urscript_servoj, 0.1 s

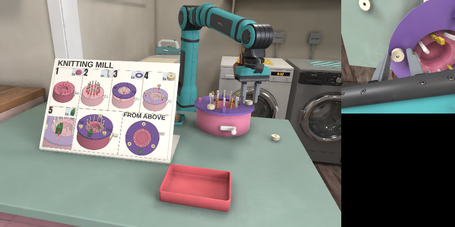R joints -32 -2 102 0 80 -169, 549 305 115, 0 0 -100, 36 -93 0, 35. Camera 1497 213 399, -92 -20 -35, -21 98 1
servoj([-0.5591, -0.0310, 1.7837, -0.0004, 1.3908, -2.9518])
rq_move(174)

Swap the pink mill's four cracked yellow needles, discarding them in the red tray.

servoj([-0.5608, -0.0320, 1.7841, -0.0032, 1.3884, -2.9129])
